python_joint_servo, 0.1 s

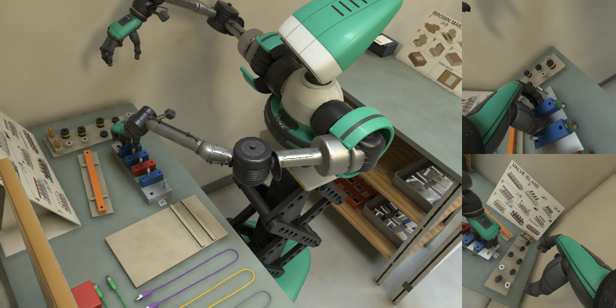R joints 114 94 -84 109 91 -75 10, 450 -429 1122, 2 1 -100, 99 11 2, 79, tips 15 0 124, 24 94 125, 6 94 126, -10 41 66, -21 39 59. L joints 89 -13 -94 49 101 -49 -27, 494 -255 908, 1 0 -100, -12 99 -1, 25, tips 15 -27 124, 24 -66 125, 6 -67 125, -10 -43 56, -22 -42 51. Torso joints 259. Base. Camera 800 638 1801, -46 -57 -68, -85 50 16
right.servo_j([1.995, 1.645, -1.466, 1.910, 1.584, -1.314, 0.174])
right.gripper.move(0.079)
right.move_thumb(0.015, 0.000, 0.124)
right.move_index(0.024, 0.094, 0.125)
right.move_middle(0.006, 0.094, 0.126)
right.move_ring(-0.010, 0.041, 0.066)
right.move_little(-0.021, 0.039, 0.059)
left.servo_j([1.550, -0.227, -1.632, 0.856, 1.768, -0.860, -0.477])
left.gripper.move(0.025)
left.move_thumb(0.015, -0.027, 0.124)
left.move_index(0.024, -0.066, 0.125)
left.move_middle(0.006, -0.067, 0.125)
left.move_ring(-0.010, -0.043, 0.056)
left.move_little(-0.022, -0.042, 0.051)
torso.move(0.259)
base.move(0.000, 0.000, 0.000)

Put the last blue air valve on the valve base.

right.move_thumb(0.015, -0.001, 0.124)
left.gripper.move(0.031)
left.move_thumb(0.015, -0.024, 0.124)
left.move_index(0.024, -0.069, 0.125)
left.move_middle(0.006, -0.069, 0.125)
left.move_ring(-0.010, -0.042, 0.056)
left.move_little(-0.021, -0.042, 0.051)
